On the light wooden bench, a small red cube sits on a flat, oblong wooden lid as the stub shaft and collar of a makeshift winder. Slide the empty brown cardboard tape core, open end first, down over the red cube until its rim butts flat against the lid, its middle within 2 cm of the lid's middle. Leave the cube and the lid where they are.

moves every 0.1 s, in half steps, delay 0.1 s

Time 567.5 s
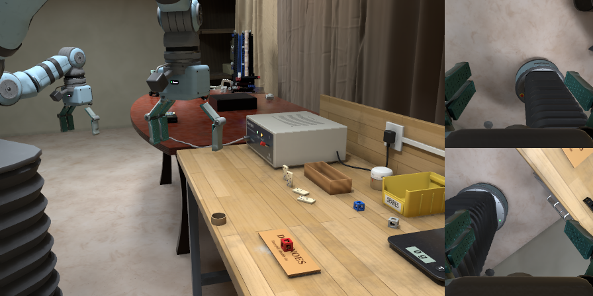C515 R483543426500600500585500447120e469454376 L389563549500600500585500448120e358522500

hold
R502498500
R510496499502498498500
R524492497505498495500
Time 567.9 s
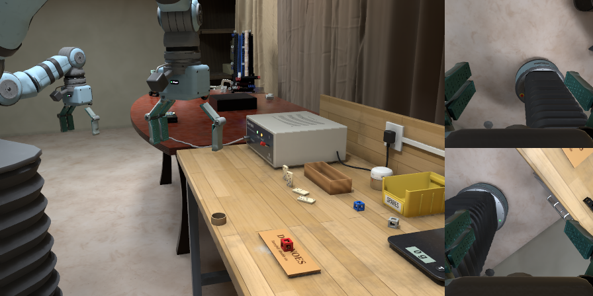C515 R483543426500600500585500447120e469454376 L389563549500600500585500448120e358522500

R540486495509496493500
R557482490511496490500
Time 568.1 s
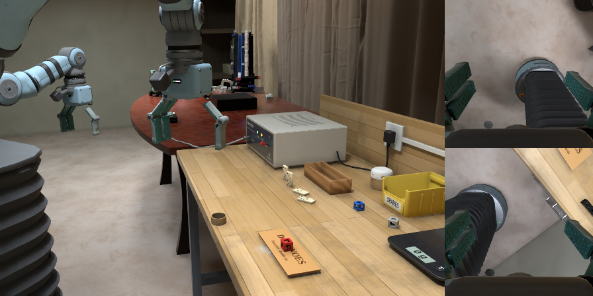C515 R485542425501600502585500448120e470455374 L389564549500600500585500448120e358522500

R575478484512494486500
R587480474512496484500
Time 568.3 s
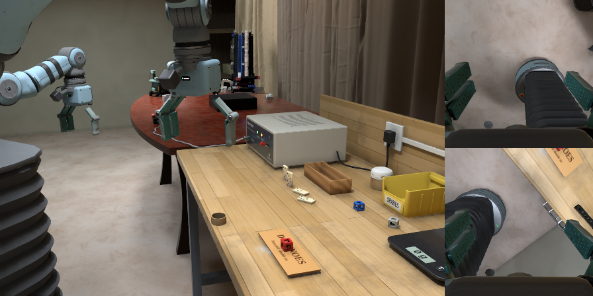C515 R490540425503600506586500449120e471459369 L389563549500600500585500448120e358522500

R592486467512498484500
R595496457510500485500
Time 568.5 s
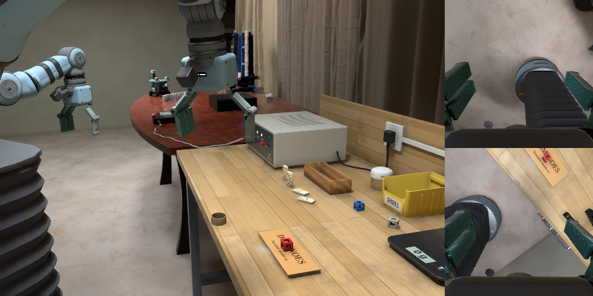C515 R499538422508599511587499451120e473466362 L389563549500600500585500448120e358522500

R596510451508502485500
R588532448505504489500
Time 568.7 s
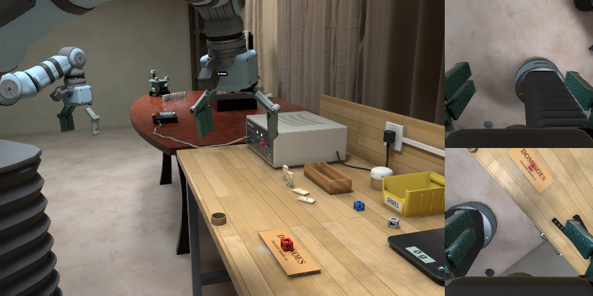C515 R509537418512598516587498451120e475476356 L389563549500600500585500448120e358522500

R576554451501506494500e515634490
R556576464498506502500e512642515
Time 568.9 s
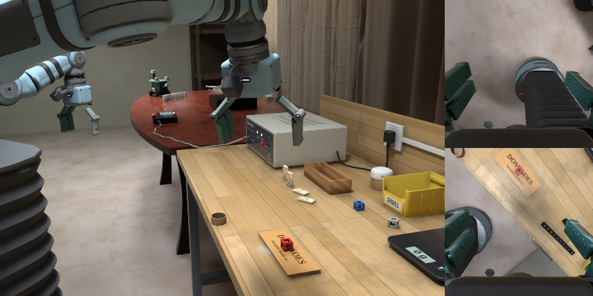C515 R518540413515597520587497451120e476488352 L389563549500600500585500448120e358522500

R533596488497504510500
R513608518496504515500
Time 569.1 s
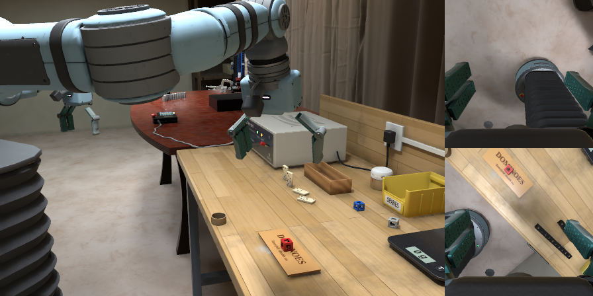C515 R525547409514597521586499449120e478502353 L389563549500600500585500448120e358522500

R499610555496508515500
R490598588496512513500
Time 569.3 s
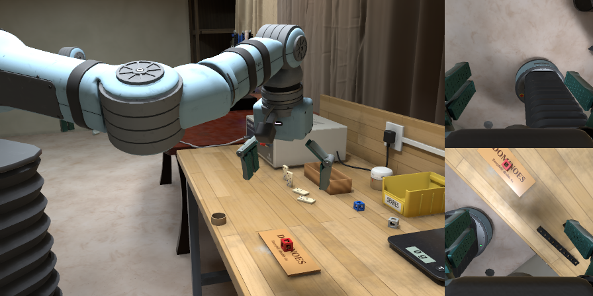C515 R527558410507598521586504449120e478517360 L389563549500600500585500448120e358522500

R477584616493514511500
R464564636491512507500
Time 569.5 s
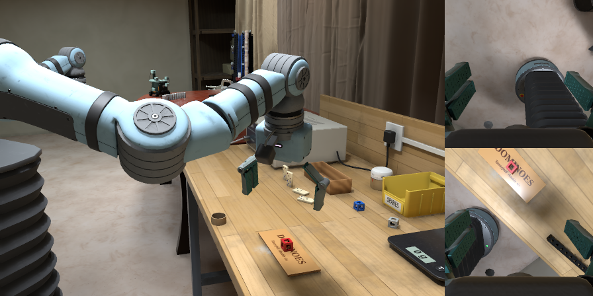C515 R526568418502598520584509446120e478528372 L389563549500600500585500448120e358522500

R451540646491506505500
R439520649488502504500
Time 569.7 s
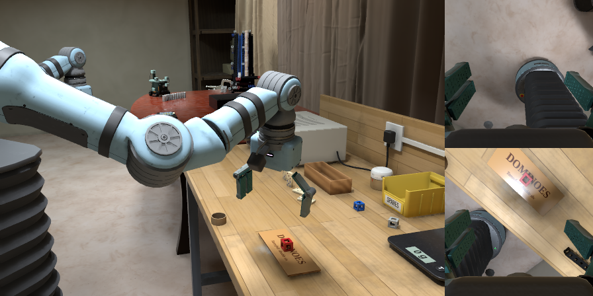C515 R522576431499599517581511442120e476534388 L389563549500600500585500448120e358522500

R430500643488498502500
R427484631488494500500
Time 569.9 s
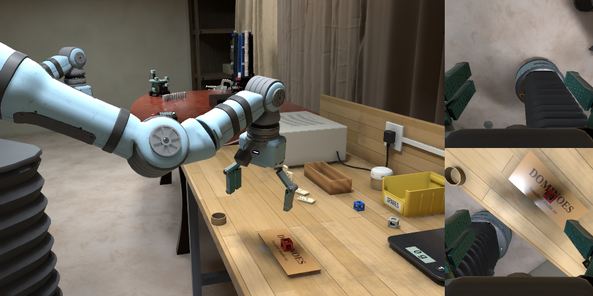C515 R516578446496599513580511441120e472536403 L389563549500600500585500448120e358522500

R429472615488492498500
R436466595489492495500
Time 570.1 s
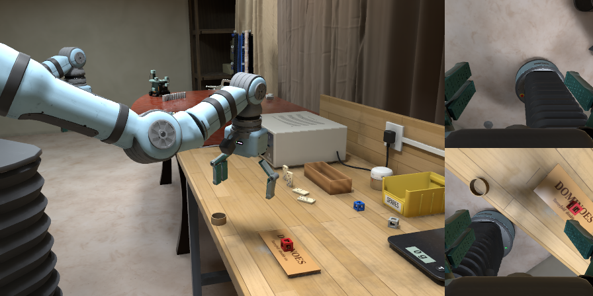C515 R509577460496600508581508442120e468535416 L389564549500600500585500448120e358522500

R444466576491492495500
R457472554493494495500
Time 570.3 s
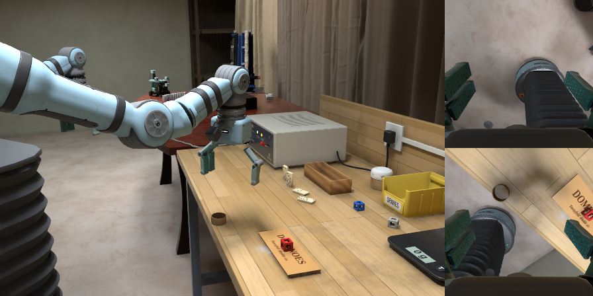C515 R502574470497600504583504444120e463531426 L389564549500600500585500448120e358522500

R469478537496496497500
R483486521
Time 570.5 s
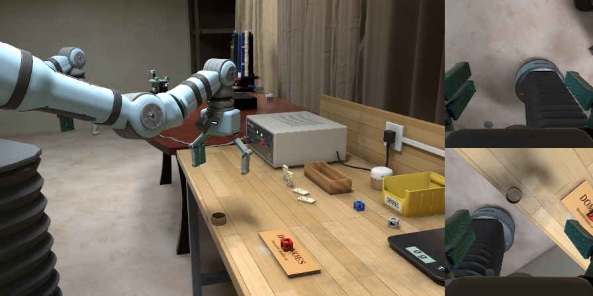C515 R497571476499600501584501446120e460529432 L389564549500600500585500448120e358522500

R493494507500498500500
hold
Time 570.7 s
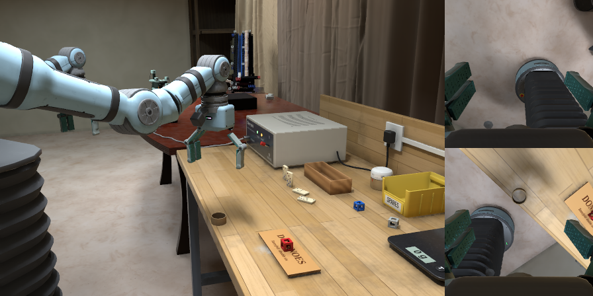C515 R495569479500600499584500446120e458527434 L389563549500600500585500448120e358522500

hold
hold
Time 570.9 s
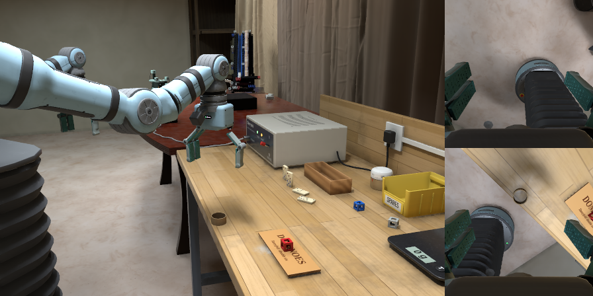C515 R495569479500600499585500447120e458528434 L389563549500600500585500448120e358522500

R500500500
R500508500e500510500 L500508500e500510500
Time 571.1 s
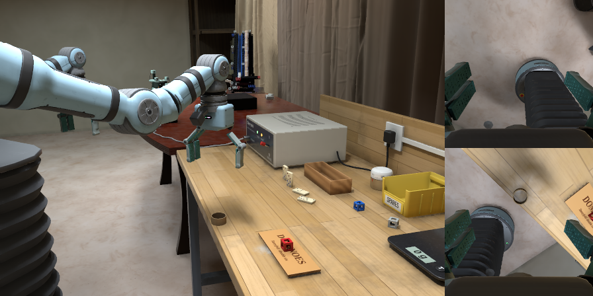C515 R495569479500600500585500447120e458528434 L389563549500600500585500448120e358522500

R500522500e500524500 L500522500e500526500
R500540500e500542500 L500540500e500542500
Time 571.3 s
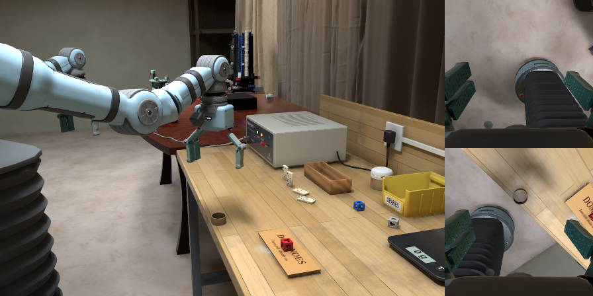C515 R495570479500600500585500447120e458528434 L389565549500600500585500448120e358522500

R500550500e500548500 L500550500e500550500
R500558500e498552498 L500558500e498552498
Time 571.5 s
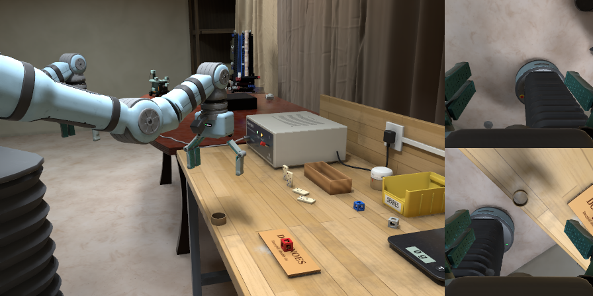C515 R495575479500600500585500447120e458532434 L389569549500600500585500448120e358526500

R500552500e498548498 L500552500e500550498
R500546500e500546500 L500546500e500546500
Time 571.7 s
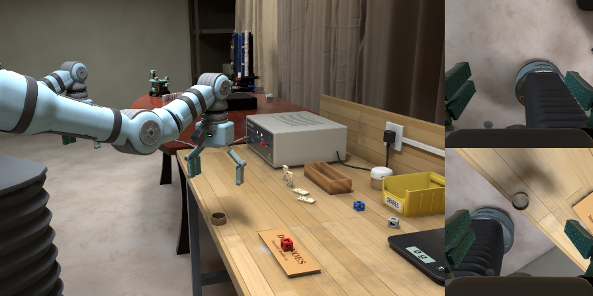C515 R495581479499600500585500447120e458537434 L389576549500600500585500448120e358532500

R500544500e500546500 L500544498e500546500
R500544500e500546500 L500544498e500546500
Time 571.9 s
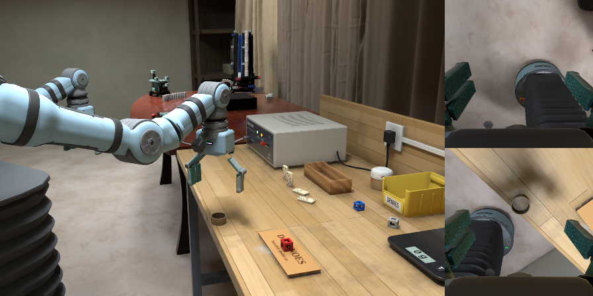C515 R495586479499600500585500447120e458542434 L389580549500600500585500448120e358536500

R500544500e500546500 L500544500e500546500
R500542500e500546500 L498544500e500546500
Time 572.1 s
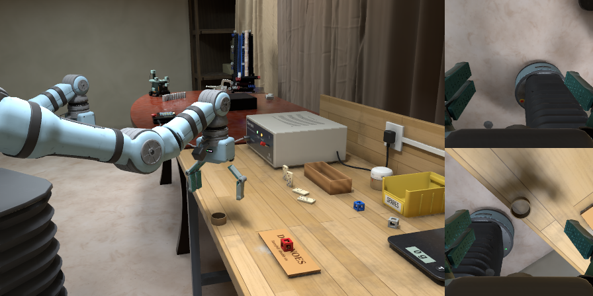C515 R495590479500600500585500447120e458547434 L389585549500600500585500448120e358541500

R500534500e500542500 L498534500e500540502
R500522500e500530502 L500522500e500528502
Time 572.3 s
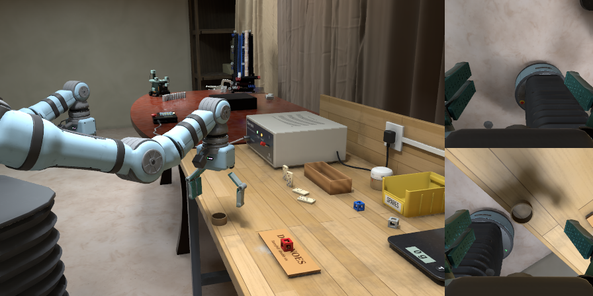C515 R495595479500600500585500447120e458552434 L389589549500600500585500448120e358546500

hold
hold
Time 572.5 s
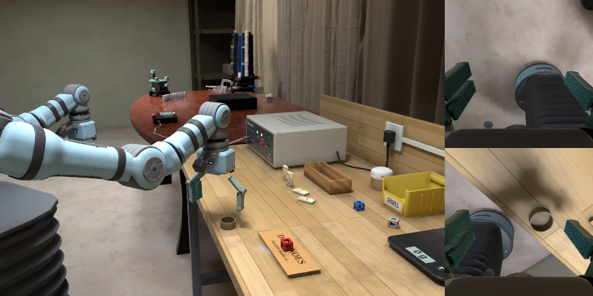C515 R495597479500600500585500447120e458555434 L389591549500600500585500448120e358549500

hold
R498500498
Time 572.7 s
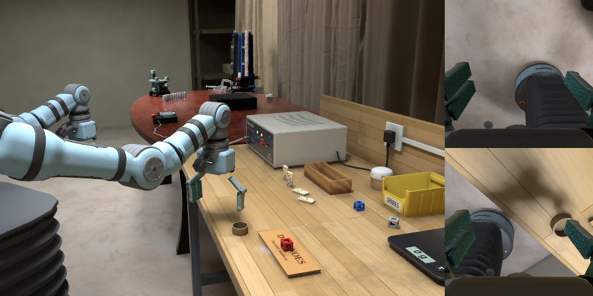C515 R495597479500600500585500447120e458555435 L389591549500600500585500448120e358549500

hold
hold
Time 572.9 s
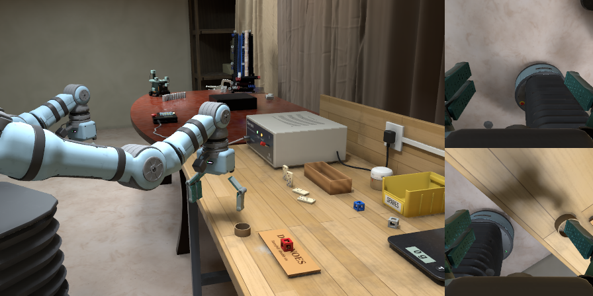C515 R495596479500600500585500447120e458555434 L389591549500600500585500448120e358549500

R505500495500504500496
R511500488500506500486
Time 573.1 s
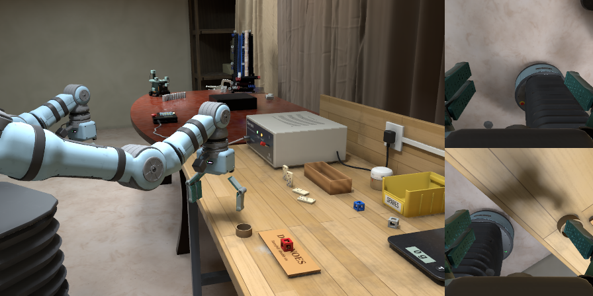C515 R495596479500600500585500447120e458555434 L389591549500600500585500448120e358550500

R519500479500512500500
R525502472500518500478
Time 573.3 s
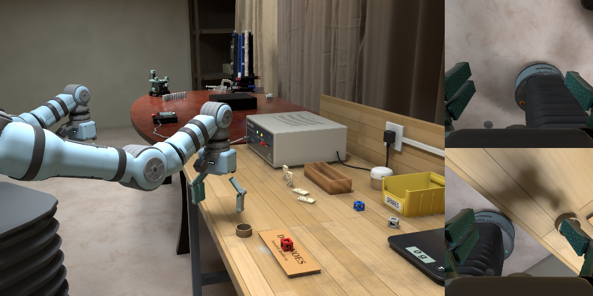C515 R496596477499600500583500445106e459555434 L389591549500600500585500448120e358550500

R532500465500524500500
R533500463500528500474
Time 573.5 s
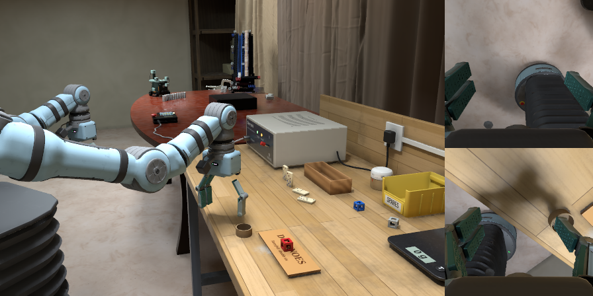C515 R499597474499600500579500439092e460556432 L389591549500600500585500448120e358550500

R535502463500530500500
R534504465500532500475
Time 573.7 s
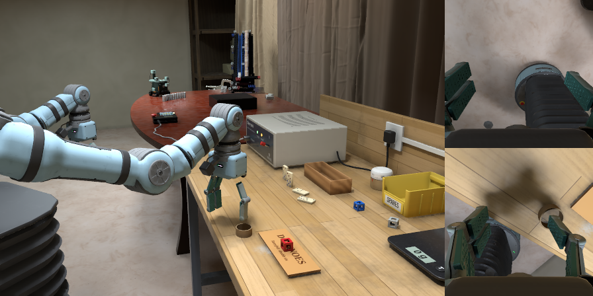C515 R503597470499600500572501430075e462556430 L389591549500600500585500448120e358550500

R526506470500530500500
R521508475500530498491
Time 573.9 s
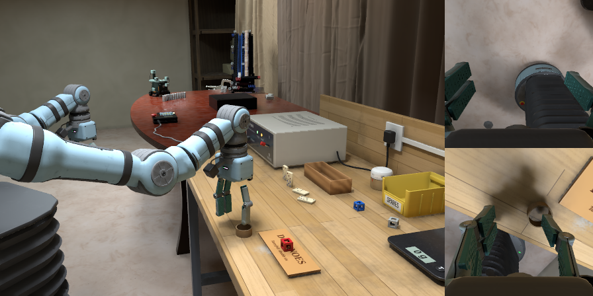C515 R506597467499600500564501423058e465556427 L389591549500600500585500448120e358550500

R516508482500524498500
R511506488500520500500
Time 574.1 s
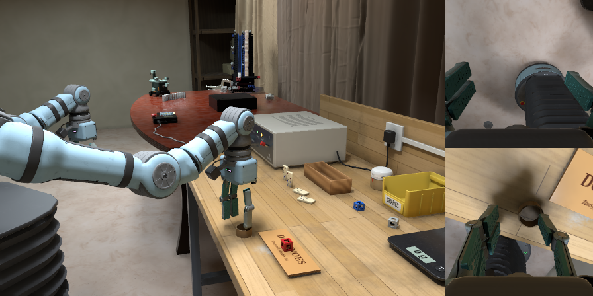C515 R508598465500600500555501417056e466556425 L389591549500600500585500448120e358550500

R507504493498514500500
R503502496498510500500
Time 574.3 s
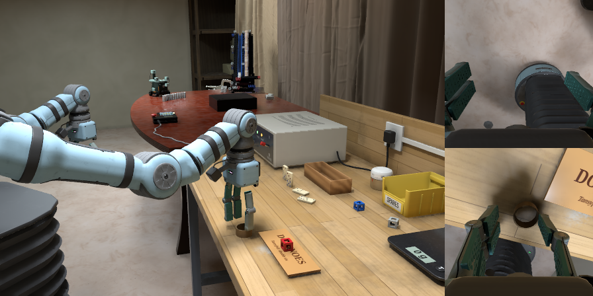C515 R509599464499600500550501413056e466556424 L389591549500600500585500448120e358550500

hold
hold
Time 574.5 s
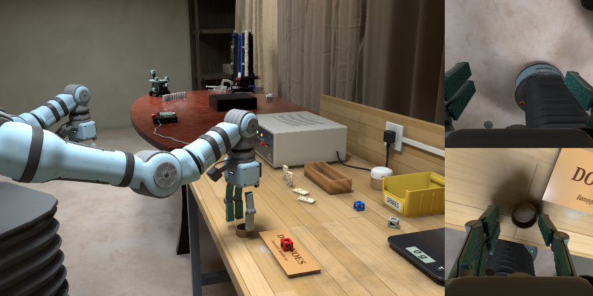C515 R509599463499600500547500412056e467555424 L389591549500600500585500448120e358550500

hold
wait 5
R501500496
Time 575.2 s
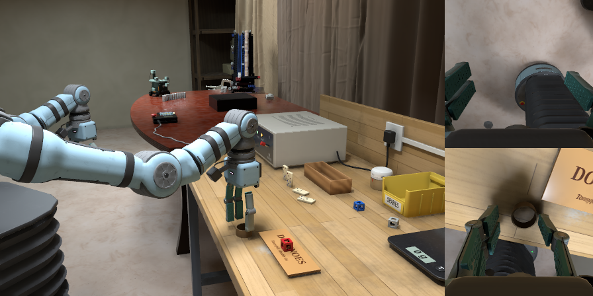C515 R509599463499600500547500412056e467556424 L389591549500600500585500448120e358550500

R505502493
R507504491
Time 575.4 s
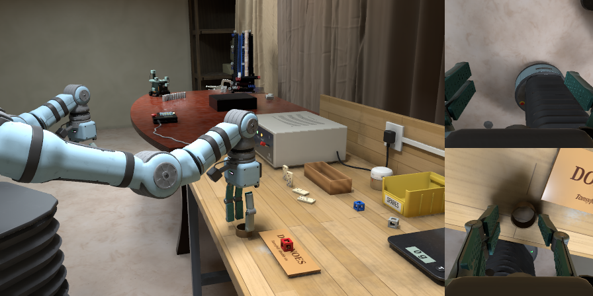C515 R510599463499600500547500412056e467556424 L389591549500600500585500448120e358550500

R505508493
R503512496
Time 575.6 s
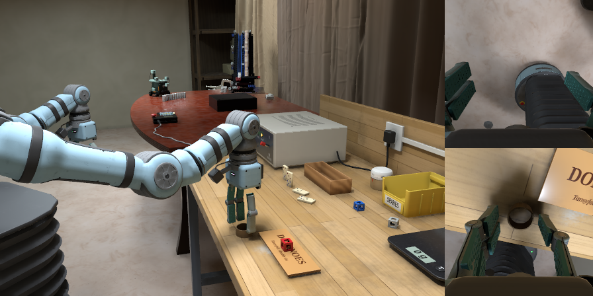C515 R510600462499600500547500412056e467556424 L389591549500600500585500448120e358550500

R502514498
R500512498
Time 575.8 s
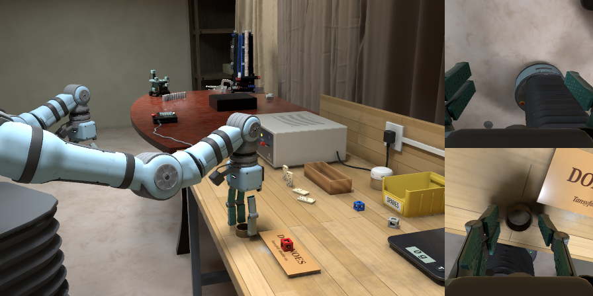C515 R511601462499600500547500412056e467556423 L389591549500600500585500448120e358550500

R500512498502500498494
R500510500
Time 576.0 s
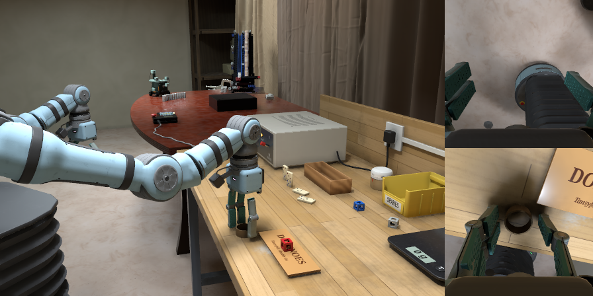C515 R511602462499600500547500412056e467557423 L389591549500600500585500448120e358550500

R500506500500500500500
R500502502
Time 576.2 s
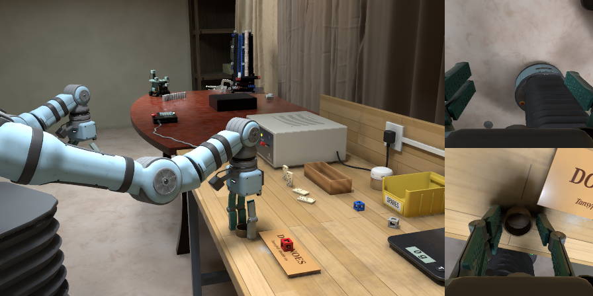C515 R511603461500600500547500412050e467558422 L389591549500600500585500448120e358550500

hold
hold
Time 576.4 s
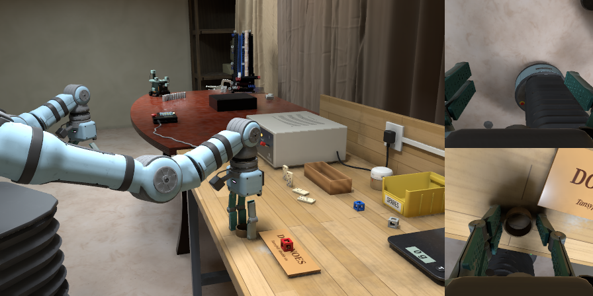C515 R511604462499600500547500412050e467557423 L389591549500600500585500448120e358550500

R500500498500500500493
hold
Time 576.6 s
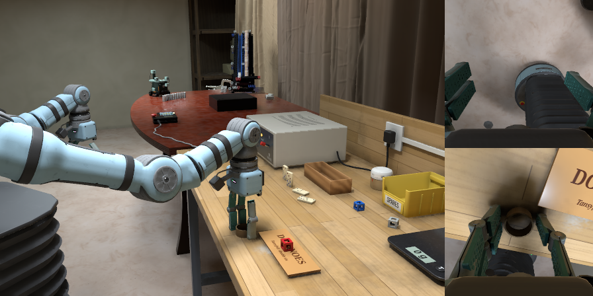C515 R511604462499600500547500412050e467557423 L389591549500600500585500448120e358550500

hold
hold
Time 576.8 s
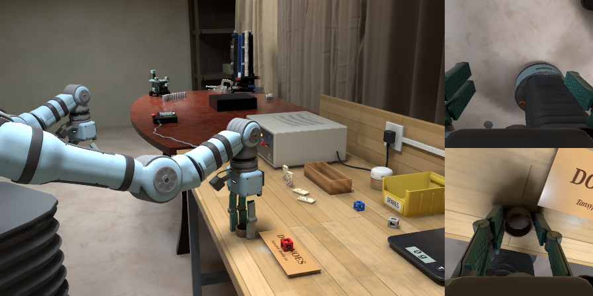C515 R511604462499600500547500412043e467557423 L389591549500600500585500448120e358550500

R500500500500500500493
hold
